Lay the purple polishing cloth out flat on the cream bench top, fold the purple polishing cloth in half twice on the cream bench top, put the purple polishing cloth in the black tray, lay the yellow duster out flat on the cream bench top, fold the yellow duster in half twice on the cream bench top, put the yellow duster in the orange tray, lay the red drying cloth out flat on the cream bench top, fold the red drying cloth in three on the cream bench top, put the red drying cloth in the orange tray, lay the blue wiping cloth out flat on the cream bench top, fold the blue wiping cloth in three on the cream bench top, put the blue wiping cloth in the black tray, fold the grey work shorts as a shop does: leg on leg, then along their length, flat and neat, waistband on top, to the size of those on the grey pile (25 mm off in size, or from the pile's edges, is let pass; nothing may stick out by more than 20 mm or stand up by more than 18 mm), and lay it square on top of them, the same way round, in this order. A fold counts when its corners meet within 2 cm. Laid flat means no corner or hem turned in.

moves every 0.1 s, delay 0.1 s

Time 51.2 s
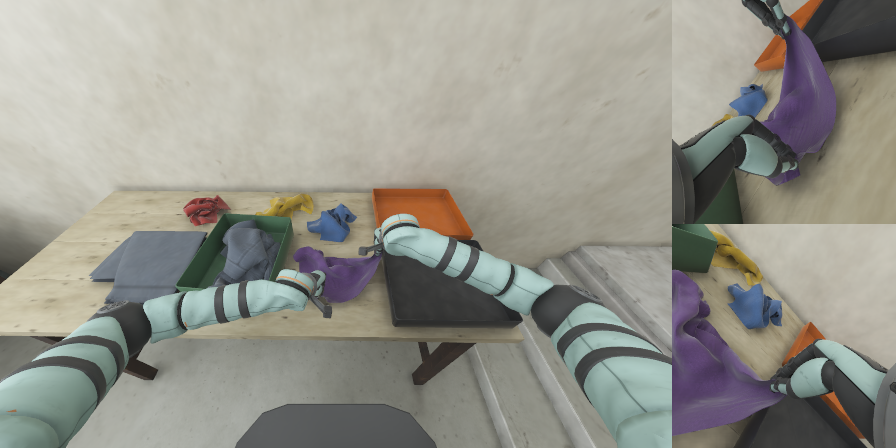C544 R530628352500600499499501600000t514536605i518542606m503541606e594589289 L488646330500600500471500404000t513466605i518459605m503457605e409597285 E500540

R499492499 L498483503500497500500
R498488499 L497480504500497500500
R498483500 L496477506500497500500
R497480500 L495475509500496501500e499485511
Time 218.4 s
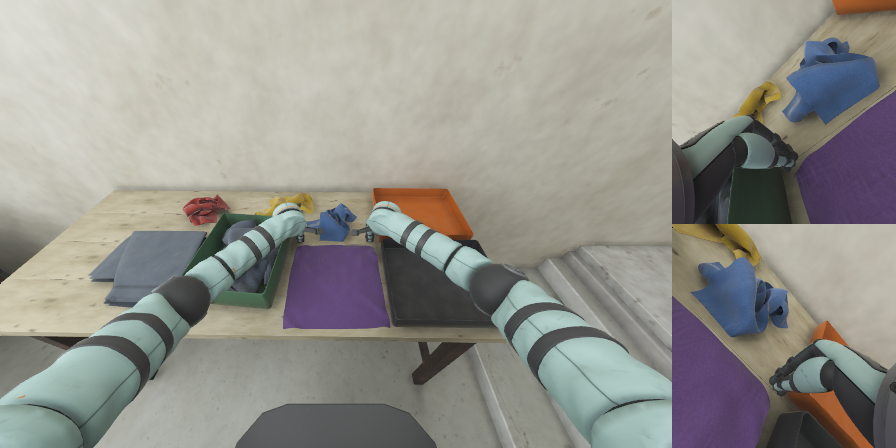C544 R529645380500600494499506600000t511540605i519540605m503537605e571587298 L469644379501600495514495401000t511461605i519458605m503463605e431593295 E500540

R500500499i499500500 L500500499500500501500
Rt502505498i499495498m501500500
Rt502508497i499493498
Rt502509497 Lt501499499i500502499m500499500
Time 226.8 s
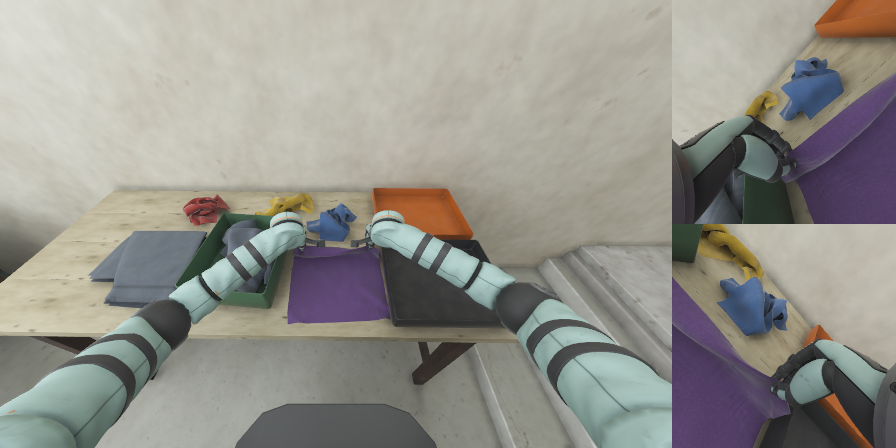C544 R527637366500600500498500600000t513534603i518544605m503543604e582593292 L473637364500600500507500400000t513465603i518455605m503457604e423600287 E500540

R501482477500499500500i499491496e515496496 L501482476499501500500
R501483476 L502485475499501500500
R501485475499499500500t502510496m501496498 L502487475499501500500
R500488474 L502489474499501500500
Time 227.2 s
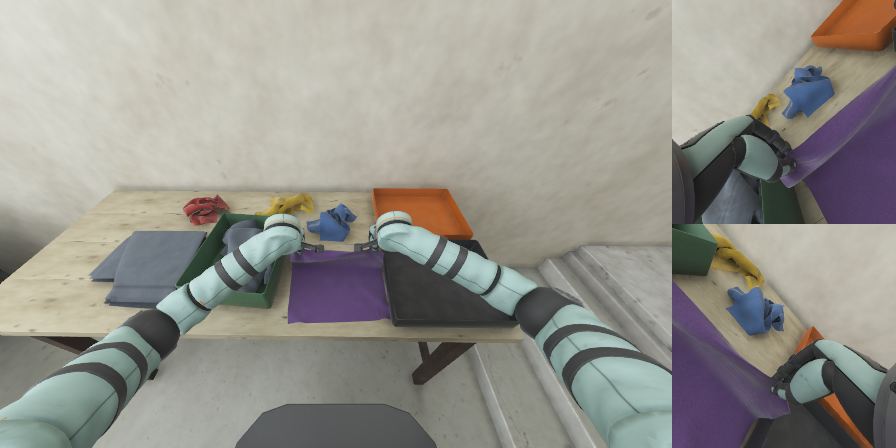C544 R528629355500600501497499600000t513534603i518545605m503543605e589592289 L474629353500600500505500400000t512465603i518455605m503457604e418602284 E500540

R500494474 L501495473
R501504475m500496498 L501505472500501500500
R501512475499499500500 L502512473
R501515474 L501514473499501500500
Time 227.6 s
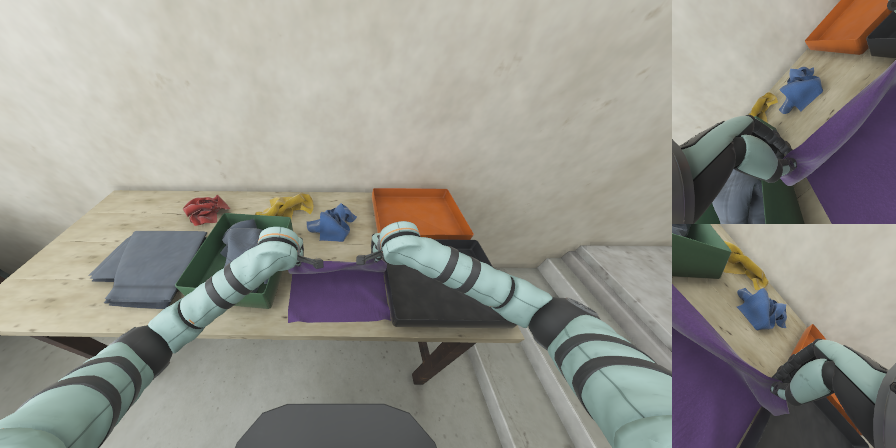C544 R528629343500600500496500600000t513534603i518545605m504543605e594595284 L474629340500600501504501400000t512465603i518455605m503457604e415608276 E500540

R502515475 L501515474499502500500e492508485
R502516478 L501517476
R501518481500499500500 L500517479
R500519482 L501517480
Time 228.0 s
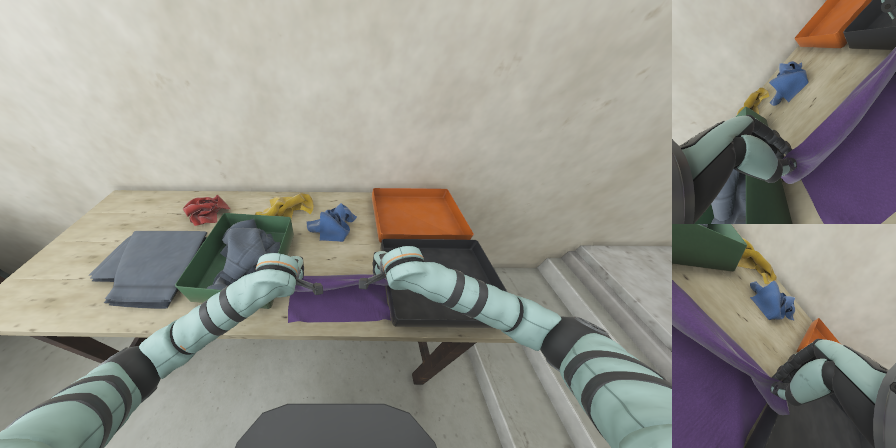C544 R529635335500600500496500600000t513534603i518545605m504543605e597598279 L475635331500600500502500400000t512465603i518455605m503457604e413611271 E500540

R501517482 L501517481500501501500
R501516484 L501516484
R500515486e503504493 L501514486499501500500
R499514487 L500513486
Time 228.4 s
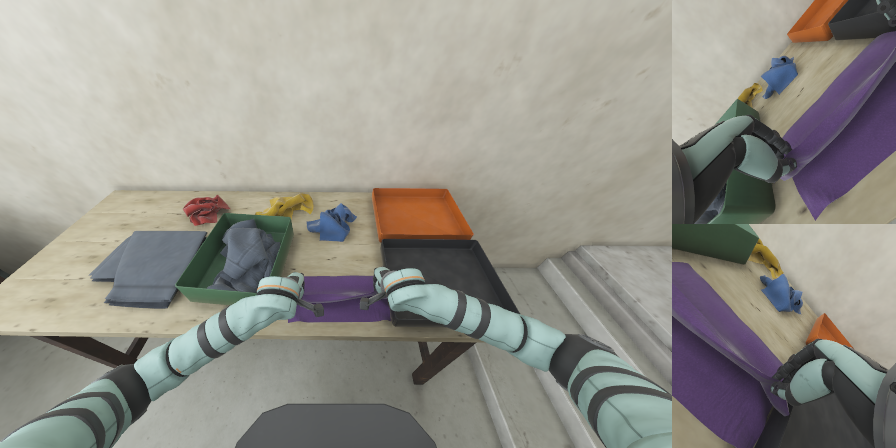C544 R529642327500600500495500600000t513534603i518545605m503543605e598602274 L475641323500600500501500400000t512465603i518455605m503457604e411614265 E500540

R500514489500499500500 L499514487
R501514488 L499514487e494501492
R501512488 L500512488
R501510491 L501509490500501500500
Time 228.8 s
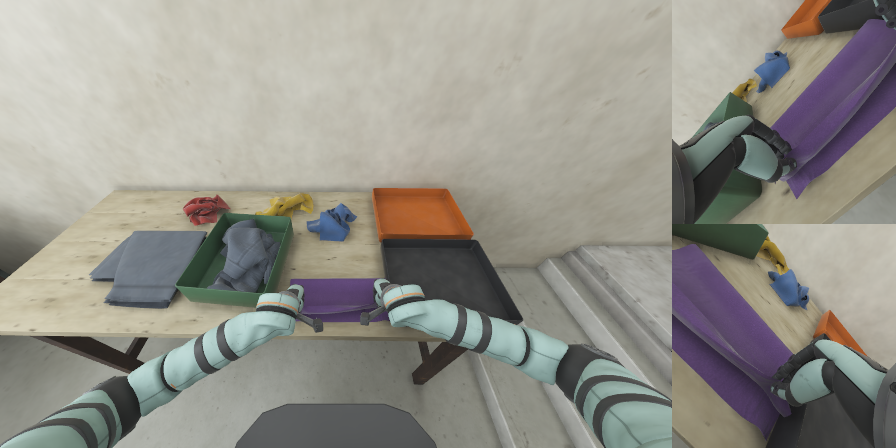C544 R529647322500600500494500600000t513534603i518545605m503543605e600604270 L475647318500600499501499400000t512465603i518455605m503457604e409615261 E500540

R500507495 L501506493m501503499
R500504498
hold
hold
hold
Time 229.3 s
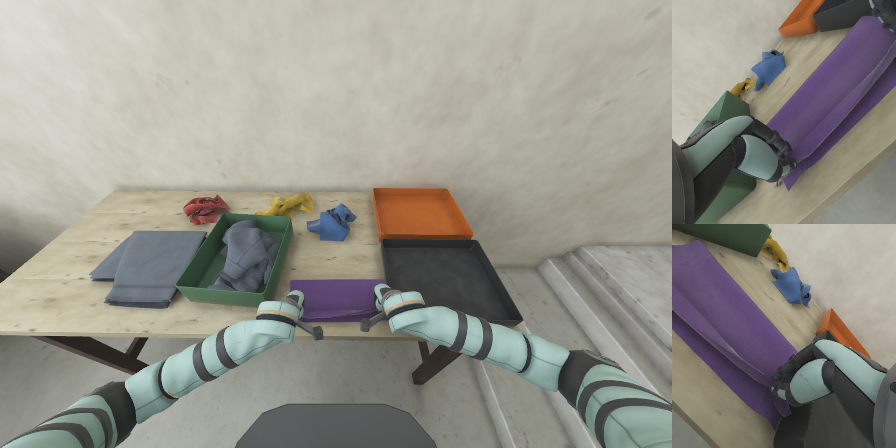C544 R529649321500600500494500600000t513534603i518545605m503543605e600605268 L475648316500600499500499400000t512465603i518455605m504457605e409616259 E500540

hold
R500504499
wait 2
R501498503 L500499504501500500500
R500493507500501499500 L500495509
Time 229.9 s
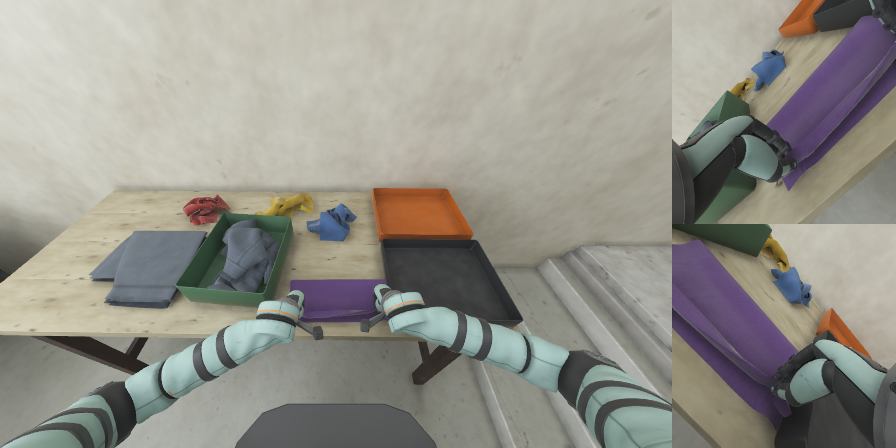C544 R529650321500600500494500600000t513534603i518545605m503543605e600605268 L475648316500600499500499400000t512465603i518455605m504457605e409616259 E500540

R500489511 L500490514
R500485513500502500500 L499486518
R499484514500502500500 L499485520
R499484514500502500500 L500486520501499500500
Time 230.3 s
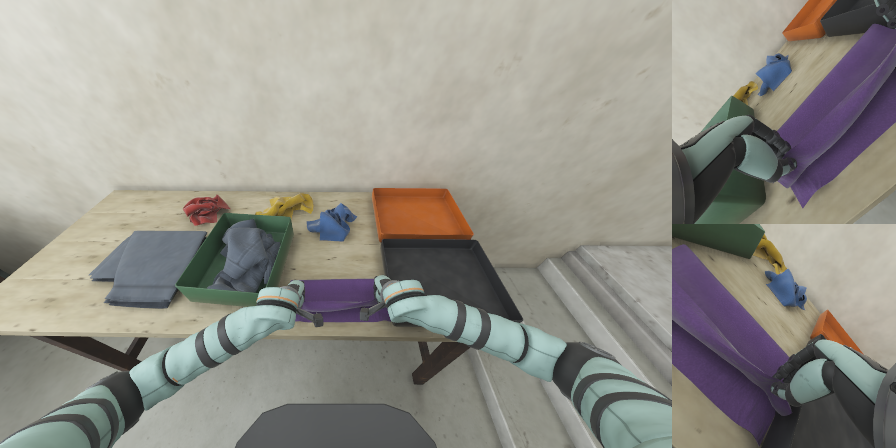C544 R529644325500600499496501600000t513534603i518545605m503543605e599604272 L475644322500600500500500400000t513465603i518456605m504457605e410614263 E500540

R500485514500502500500 L500486520e504492517
R500484516e496490514 L500485520
R500483518 L500484520
R500482519 L499483520
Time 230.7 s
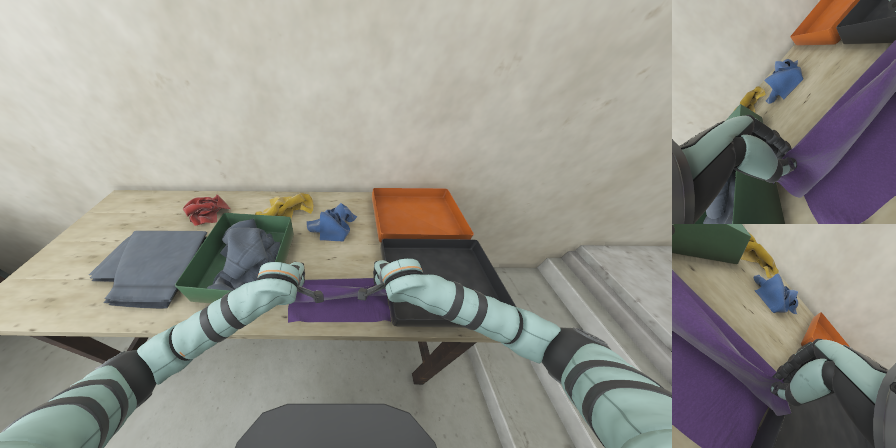C544 R529637332500600499499501600000t513534603i518545605m503543605e597601277 L475637331500600501500501400000t513465603i518456605m504457605e412611270 E500540

R500483520 L499484519
R500484520 L499484520
R499484520 L499484520
R499486520 L499486520
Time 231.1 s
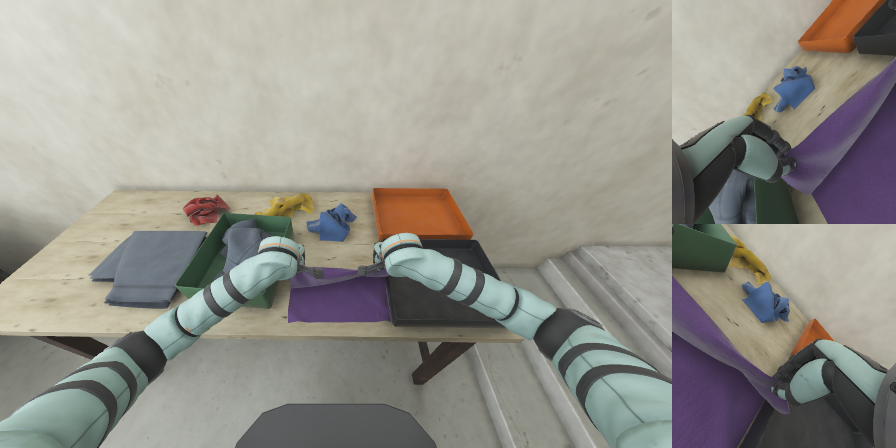C544 R529629341500600499499501600000t513534603i518545605m503543605e595596283 L475629341500600500501500400000t513465603i518456605m504457605e415607277 E500540

R499494519 L498494520
R498503518 L498503519
R499508517 L499508518
R500511517 L500511518
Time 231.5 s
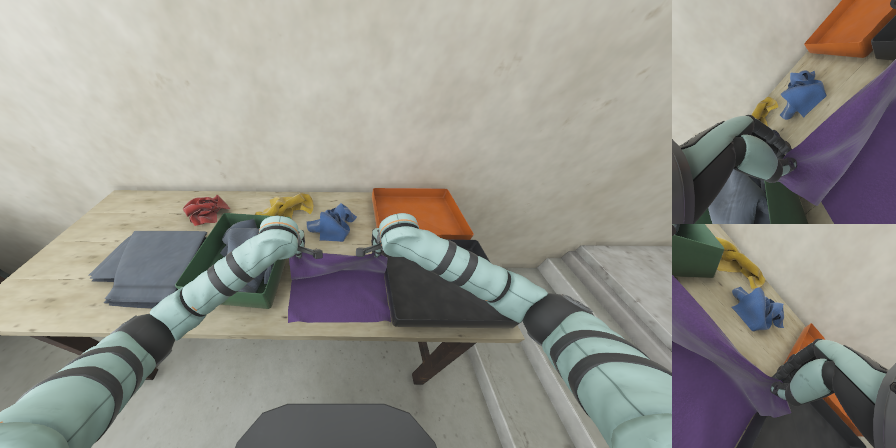C544 R528626350500600499499501600000t513534603i518545605m503543605e591593287 L474626350500600500501500400000t513465603i518456605m504457605e416603282 E500540

R500512517 L500512518
R500510515 L499511515
R500503504 L500504504
R500497491 L501497491
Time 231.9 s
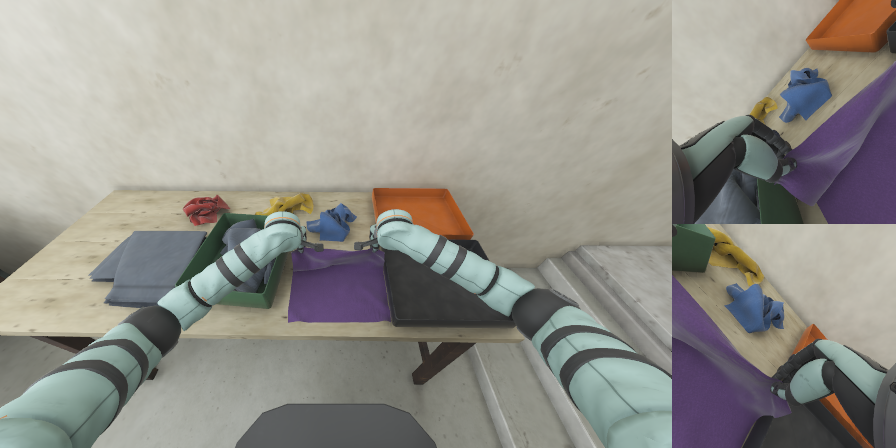C544 R528631358500600499499501600000t513534603i518545605m503543605e588593289 L474631358500600500501500400000t513465603i518456605m504457605e419601285 E500540

R501492483 L501493482e494502495
R501490480 L500491479
R501491480500501499500e509498496 L500492479
R501495480 L501494480500500500500
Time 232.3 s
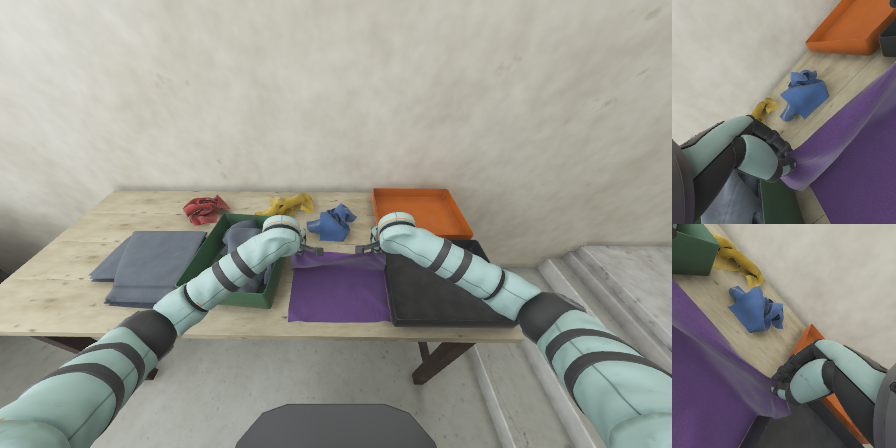C544 R528628352500600500499500600000t513534603i518545605m503543605e590594288 L474628352500600501501501400000t513465603i518456605m504457605e417603283 E500540

R500504480502500500500 L501504480502500500500
R501514480504500500500 L500514479503500500500
R501518480504500500500 L500518478504500500500
R500519481504500500500 L500518478504500500500
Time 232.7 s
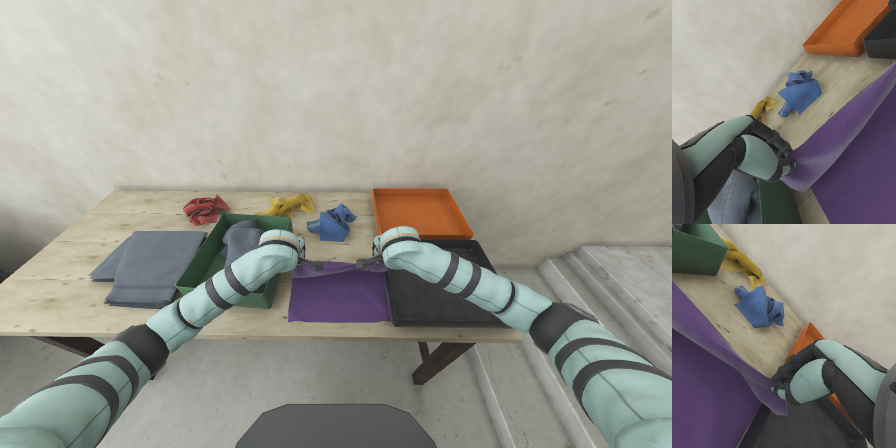C544 R529629344501600503499497600000t513534603i518545605m503543605e594596283 L475630343500600504501504400000t513465603i518456605m504457605e414607277 E500540

R500519481504500500500 L500518478504500500500
R500519481503500500500 L501519479504500500500
R500518481504500500500 L501519479504500500500e493507485
R501518481504500500500 L502518478504500500500
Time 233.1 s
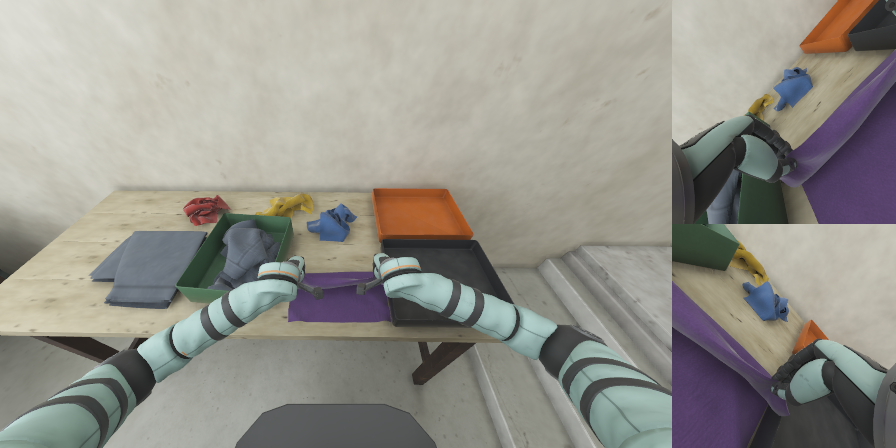C544 R529637336500600509499491600000t513534603i518544605m503543605e596602276 L475637334500599511501511401000t513465603i518456605m504457605e411612269 E500540

R501516482504500500500 L501516480504500500500
R501515484505500500500 L500515482505500500500
R501514485506500500500e505504488 L500515484505500500500
R500513486506500500500 L500514485505500500500
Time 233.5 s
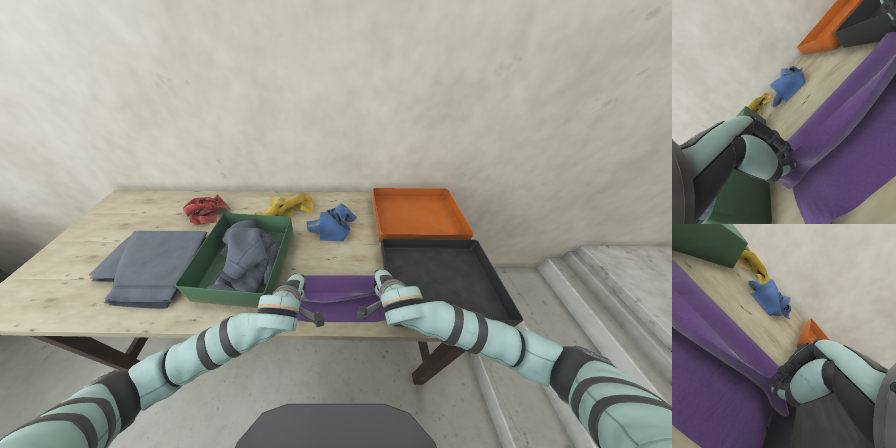C544 R529644329500599516499484599000t513534603i518544605m503543605e598606269 L475644326500598518501518402000t513465603i518456605m504457605e408614262 E500540

R500513486505500500500 L500513486505500500500
R499514486505499500500 L500513487506500500500
R500511488505500500500 L500511489505500501500
R500508491505500500500 L500508491505500500500
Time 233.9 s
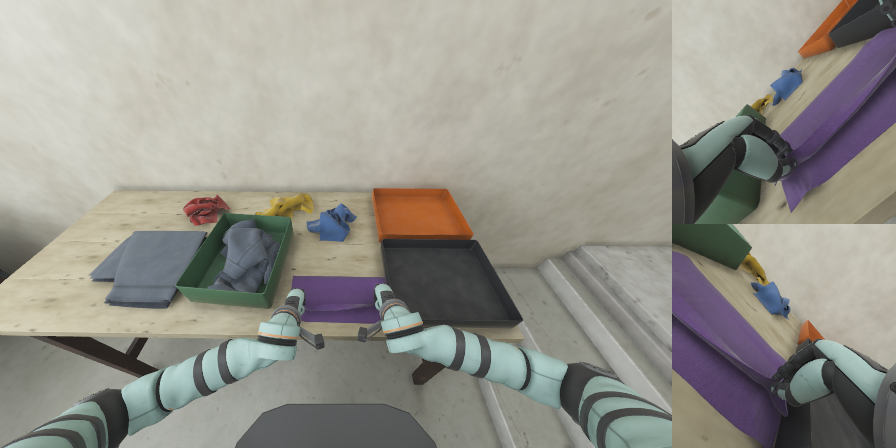C544 R529649323500597524499476597000t513534603i518544605m504543605e600608264 L475649320500597526501526403000t513465603i518456605m504457605e407616255 E500540

R500507493504500500500 L500506493504500500500t501491497e497500496
R500505495503500500500 L500505495502500500500
L500503498501500500500
R500503499 L500502499i499507497
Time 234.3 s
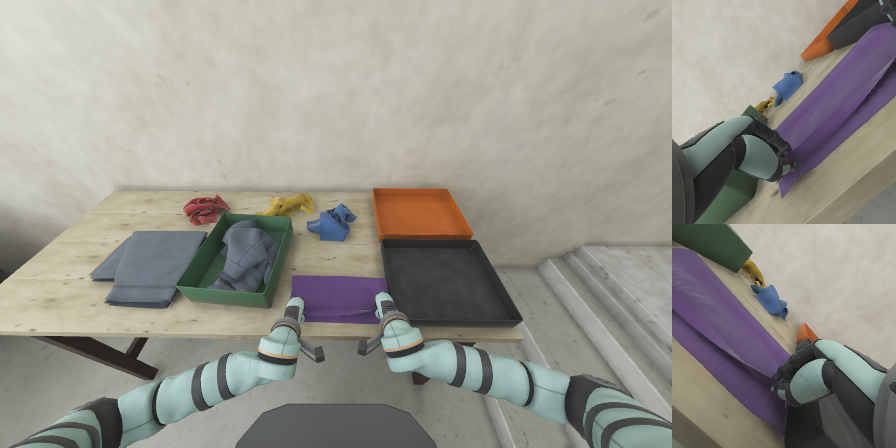C544 R529651320500595530499470595000t513534603i518544605m503543605e600610260 L475651318500595531501531405000t513464603i518456604m504457605e406617253 E500540

hold
hold
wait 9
R500501499499500500500i499492497m500497498 L500501500499500500500
R500500499497500500500t501502499i500500499m500504500 L500500500497500500500t500500499i501499500m500496500
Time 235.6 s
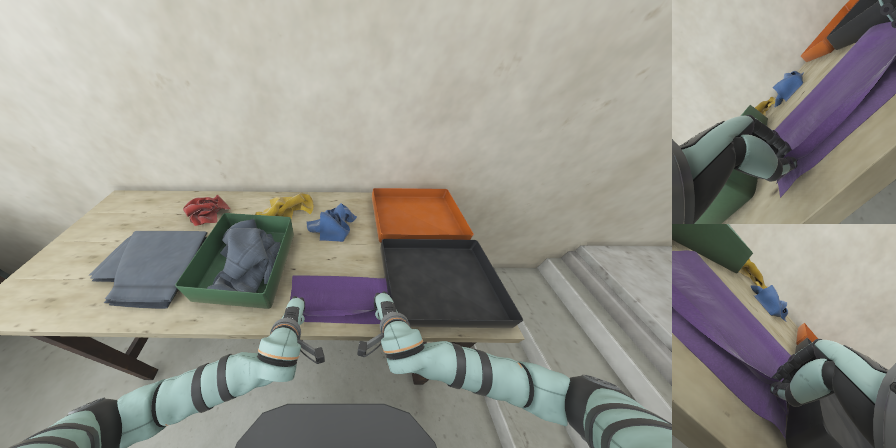C544 R529651320500595530499470595000t513534603i518544605m503543605e600610260 L475651317500595531500531405000t513464603i517456604m504457605e406617253 E500540

R500500500497500500500t500488501i500512501m500515501 L500500500496500500500t500513501i501487501m499485501
R500500499497500500500t500480501i500520500m500519500 L500500500497500500500t500521502i501480501m500483501
R500501499t500481501i500518500m500516500 Lt500520501i500482500m500484500
Rm500510500 Li500490500m500489500
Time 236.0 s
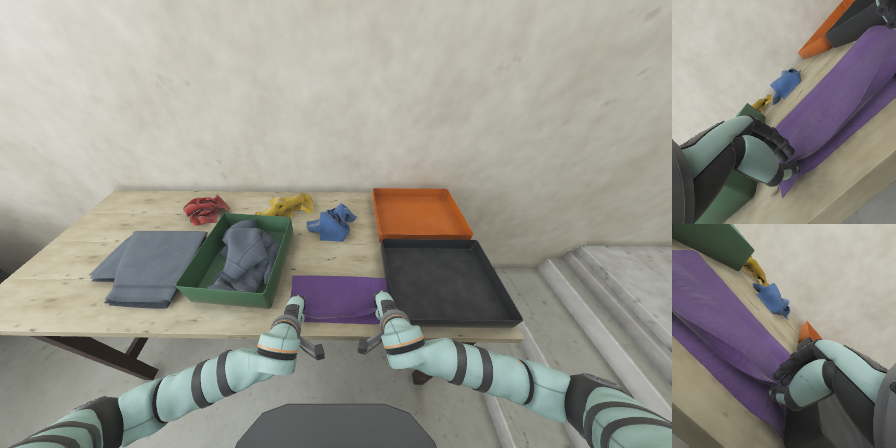C544 R529651320500597526499474597018t513525604i518555606m503555605e600610261 L476651318500596527500527404017t513475604i518445605m503445605e406617254 E500540

hold
Lt500502500
hold
hold
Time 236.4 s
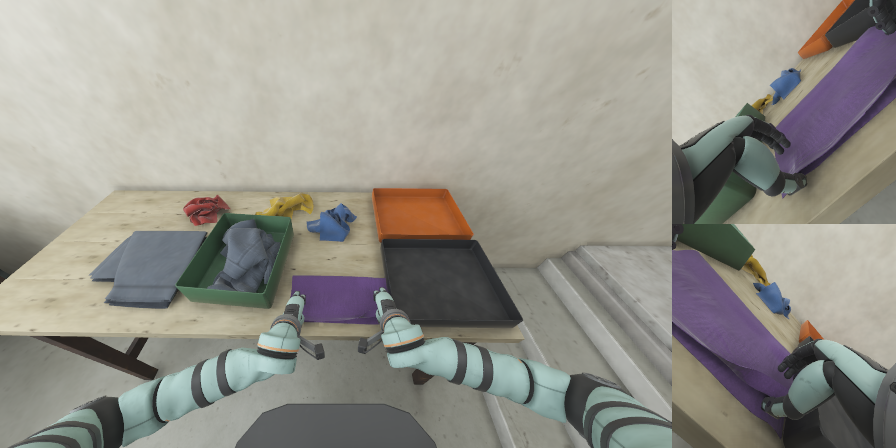C544 R529651320500597526499474597039t513513604i518565605m503565605e600610261 L476651318500596527500527404040t513487604i518435605m504434605e406617254 E500540

L500502500
L499503500
hold
L500502499
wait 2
R499500497 L500500497
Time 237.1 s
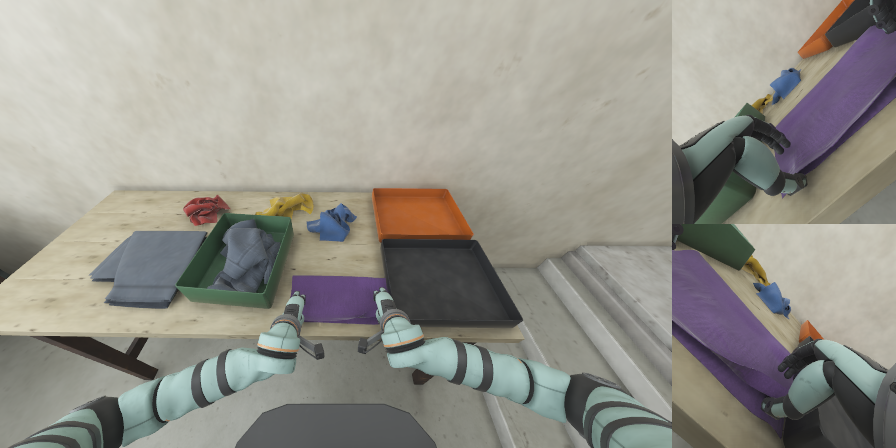C544 R529651320500597526499474597039t512513604i518565605m503565605e600610261 L475651318500596527500527404040t513487604i518435605m504434605e406617254 E500540

R499499495 L500499495
R499499492 L499498493
R499498491 L499496491499500500500
R499495491498500500500e501500499 L500494490498500500500
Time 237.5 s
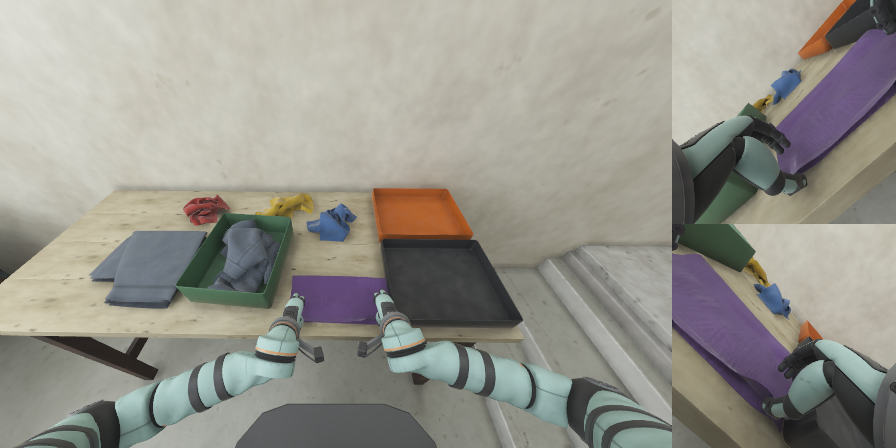C544 R529650318500597526499474597039t513513604i518565605m503565605e600610260 L475650315500596526500526404040t513487604i518435605m504434605e406617252 E500540

R500493493496500500500 L500491492496500500500
R501488496492500500500 L499487496492499501500e506502503
R502482500488500500500 L499482500488500501500
R503479505489497500500 L497479507489503500500
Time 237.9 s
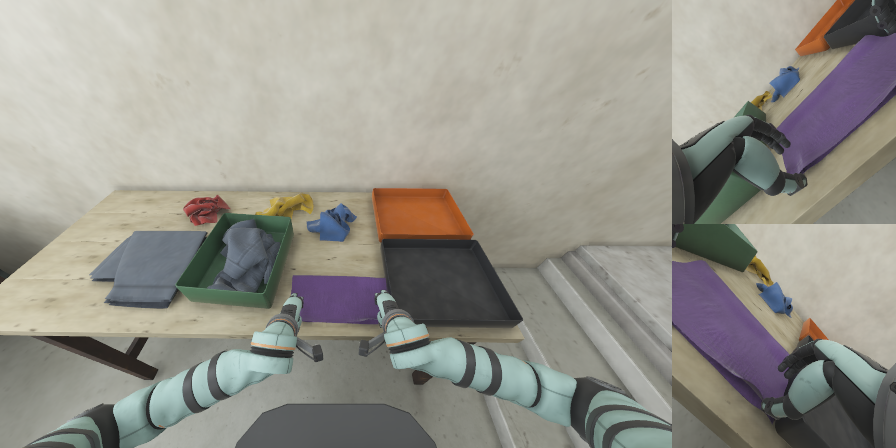C544 R529644315500599517499483599039t513513604i518565605m503565605e600610260 L475644313499599517501517401040t513487604i518435605m504434605e407618252 E500540

R506478510492494499500 L495479514492506500500
R509478513495492499500 L492479520495509501500
R511478515497490500500e518473517 L491478523497510501500
R511477516497489500500 L491478524497510500500e487478527
